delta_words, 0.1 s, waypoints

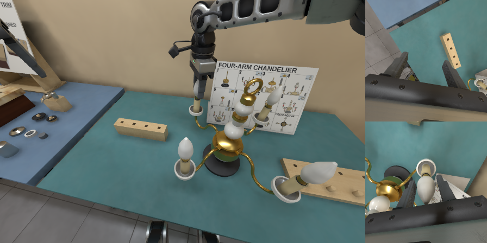R 58 247 398, 0 100 0, -21 0 98, 45. L -353 120 244, -8 98 20, 77 -7 64, 76. Base. Head 0 46. Camera 477, 0 72 70, 100 0 0

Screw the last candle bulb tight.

R left 1 up 1 ccw 53 L down 1 near 1 tipaway 0 B500500500 E501499
